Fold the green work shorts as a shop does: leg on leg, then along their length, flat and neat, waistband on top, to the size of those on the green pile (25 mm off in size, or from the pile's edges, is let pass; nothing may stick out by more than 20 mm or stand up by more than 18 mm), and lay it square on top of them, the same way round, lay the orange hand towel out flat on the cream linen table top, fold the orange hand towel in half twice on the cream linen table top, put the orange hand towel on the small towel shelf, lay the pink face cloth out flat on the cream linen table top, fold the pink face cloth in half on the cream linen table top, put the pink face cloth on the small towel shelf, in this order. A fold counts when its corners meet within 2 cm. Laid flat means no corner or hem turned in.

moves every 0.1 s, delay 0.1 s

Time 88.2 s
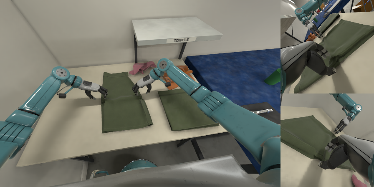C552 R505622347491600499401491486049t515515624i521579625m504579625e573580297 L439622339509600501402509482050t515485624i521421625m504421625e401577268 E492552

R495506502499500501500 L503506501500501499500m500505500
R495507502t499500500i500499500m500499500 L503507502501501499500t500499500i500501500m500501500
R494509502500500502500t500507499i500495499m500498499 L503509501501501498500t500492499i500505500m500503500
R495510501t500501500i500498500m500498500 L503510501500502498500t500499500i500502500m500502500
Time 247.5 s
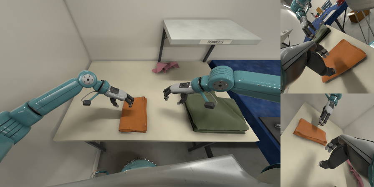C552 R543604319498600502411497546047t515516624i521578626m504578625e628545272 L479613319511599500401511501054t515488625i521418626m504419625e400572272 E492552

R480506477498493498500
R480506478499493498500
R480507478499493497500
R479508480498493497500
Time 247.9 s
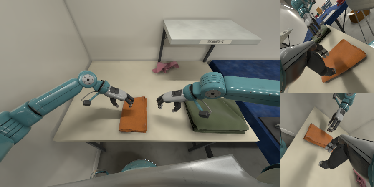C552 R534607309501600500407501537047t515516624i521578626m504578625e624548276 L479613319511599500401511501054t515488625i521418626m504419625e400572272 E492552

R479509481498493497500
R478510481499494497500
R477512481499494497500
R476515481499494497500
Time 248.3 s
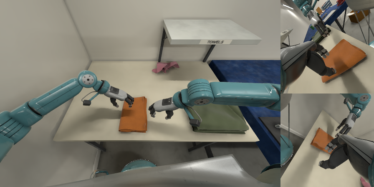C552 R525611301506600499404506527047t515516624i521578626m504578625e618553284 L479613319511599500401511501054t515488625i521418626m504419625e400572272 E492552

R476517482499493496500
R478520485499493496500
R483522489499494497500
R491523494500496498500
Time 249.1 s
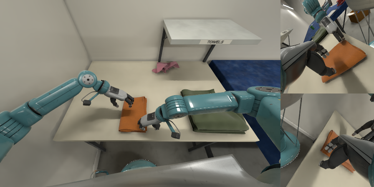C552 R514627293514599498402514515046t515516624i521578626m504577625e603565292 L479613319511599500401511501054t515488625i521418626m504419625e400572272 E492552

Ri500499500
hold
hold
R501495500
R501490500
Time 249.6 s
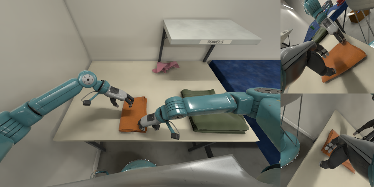C552 R514628293513599498402514515046t515516624i521577626m504577625e603566292 L479613319511599500401511501054t515488625i521418626m504419625e400572272 E492552

R501485500
R502483501
R504483504500502500500
R506485507500503501500
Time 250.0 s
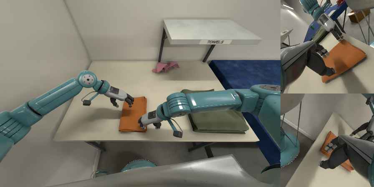C552 R515622293513599498402514515046t515516624i521577626m504577625e604563292 L479613319511599500401511501054t515488625i521418626m504419625e400572272 E492552

R508487512500503501500
R510488518500503501500
R512489524500503501500
R514491528501503501500
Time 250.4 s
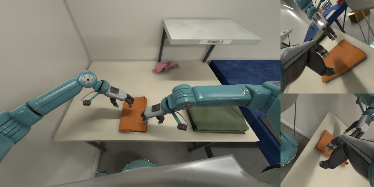C552 R519616299512599497403512520046t515516624i521577626m504577625e608559291 L479613319511599500401511501054t515488625i521418626m504419625e400572272 E492552

R515494529501503501500
R514496528500503501500
R512498524
R509499518500501500500
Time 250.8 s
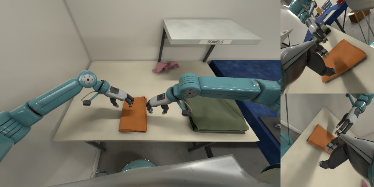C552 R525614311510599497404511524046t515516624i521577626m504577625e612555289 L479613319511599500401511501054t515488625i521418626m504419625e400572272 E492552

R505499510
hold
hold
hold
R497500505
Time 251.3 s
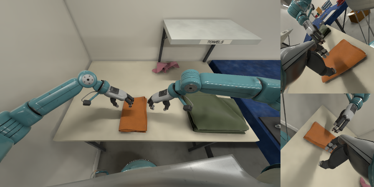C552 R527614315510599497404511525046t515516624i521577626m504577625e613554289 L479613319511599500401511501054t515488625i521418626m504419625e400572272 E492552

R493501511
R490501517
R488501520500499499500e484499514
R487502522e482498515
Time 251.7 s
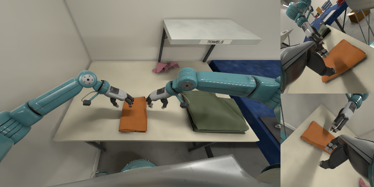C552 R524614319510599497404511524046t515516624i521577626m504577625e610554292 L479613319511599500401511501054t515488625i521418626m504419625e400572272 E492552

R487503524500499499500
R488504523500499499500
R489504522500499499500
R491505521500499499500
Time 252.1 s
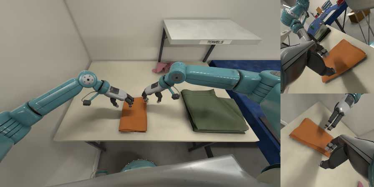C552 R519615329512599497403513523046t515516624i521577626m504577625e601554298 L479614319511599500401511501054t515488625i521418626m504419625e400572272 E492552

R492507520500499499500
R494513519
R495518517
R497520510
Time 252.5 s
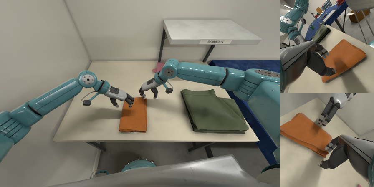C552 R515619337513599496403514521046t515516624i521577626m504577625e594556301 L479614319511599500401511501054t515488625i521418626m504419625e400572272 E492552

R499520503
R500517500
R500513500
hold
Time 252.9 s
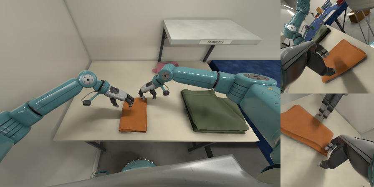C552 R515627340513599496403514522046t515516624i521577626m504577625e591560302 L479613319511599500401511501054t515488625i521418626m504419625e400572272 E492552

R500502500
Ri500501500
hold
hold
R501495500
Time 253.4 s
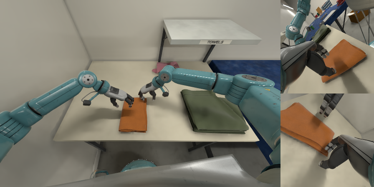C552 R515628340513599497403514522046t515516624i521577625m504577625e591561301 L479614319511599500401511501054t515488625i521418626m504419625e400572272 E492552

R501488500
R502482500
R504480499501501501500
R511480498501503502500
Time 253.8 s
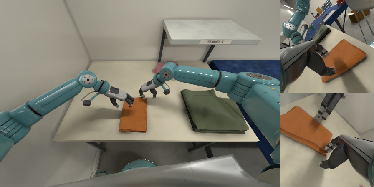C552 R515623340513599497403513522046t515516624i521577626m504577625e592559301 L479614319511599500401511501054t515488625i521418626m504419625e400572272 E492552

R520482497501505503500e525488491
R528483495501506504500
R532485494501506504500
R534487493500506504500
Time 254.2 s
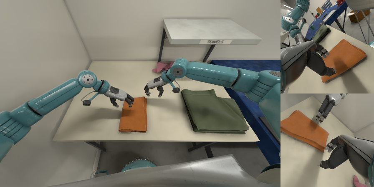C552 R524615338508600499405508529046t515516624i521577626m504577625e602554297 L479613319511599500401511501054t515488625i521418626m504419625e400572272 E492552

R535488493500505504500
R533488493501506504500
R531487494502508504500
R530488493502509504500
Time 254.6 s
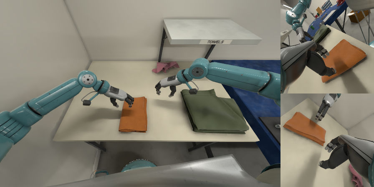C552 R538609335502600500407502538046t515516624i521577626m504577625e615551287 L479613319511599500401511501054t515488625i521418626m504419625e400572272 E492552

R530489493501509504500
R528490494501508504500
R525492494501507503500
R519494495501506502500
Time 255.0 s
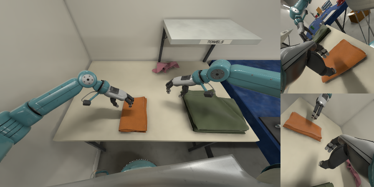C552 R551605332496600502413496549046t515516624i521577626m504577625e625546275 L479613319511599500401511501054t515488625i521418626m504419625e400572272 E492552

R514496497501504502500
R507498498
hold
R500500500
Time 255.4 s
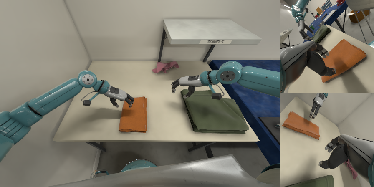C552 R555603331494600504416493553046t515516624i521577626m504577625e629544268 L479613319511599500401511501054t515488625i521418626m504419625e400572272 E492552

hold
R500500500500501500500
Le506509497
R500500500500500500500 Le512520493
Le515524492
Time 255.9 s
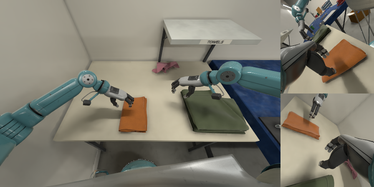C552 R555603331494600504416493554046t515516624i521577626m504577625e629544268 L479613319511599500401511501054t515488625i521418626m504419625e401573272 E492552

Le517524492
Le520523492
Le522522492
Le520518494
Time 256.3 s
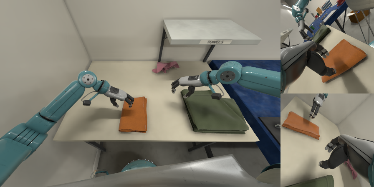C552 R555603331494600504416493554046t515516624i521577626m504577625e629544268 L479613319511599500401511501054t515488625i521418626m504419625e408583268 E492552

hold
hold
hold
hold
R501497500 L500501501
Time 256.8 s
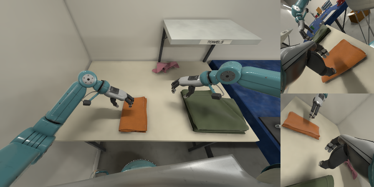C552 R555603331494600504416493554046t515516624i521577626m504577625e629544268 L479613319511599500401511501054t515488625i521418626m504419625e413588266 E492552

R501494500e500497498 Le503496498
R500490500e499495498 Le503492496
R500488500e499493498 Le503489495
R500486500e499491498 L500502499e503488494
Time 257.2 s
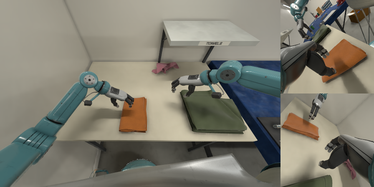C552 R556603332494600504416493554046t515516624i521577626m504577625e629545269 L479616320511599500401511501054t515488625i521418626m504419625e413589267 E492552

R500483500e499489497 Le504486494
R500482500e498487497 Le505484494
R500481500e498486498 Le505482494
R500479500e498485497 Le506482494
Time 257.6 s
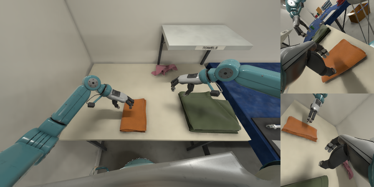C552 R555603335494600504416493554046t515516624i521577626m504577625e628549270 L479624323511599500401511501054t515488625i521418626m504419625e415591266 E492552

R499479500e498485497 Le506482495
R499479500e498485498 L500500500e506482495
R500480500e498485497 Le506482496
R501481500e498486497 Le507481497
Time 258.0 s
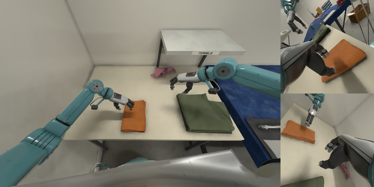C552 R555603337494600504416493554046t515516624i521577626m504577625e627551272 L478633325511599500401511501054t515488625i521418626m504419625e417592267 E492552

R500482500e498487498 Le506483497
R500484500e498489498 L500499500e505485498
R500487500e498492498 Le505488498
R500490500e498494499 Le504490499
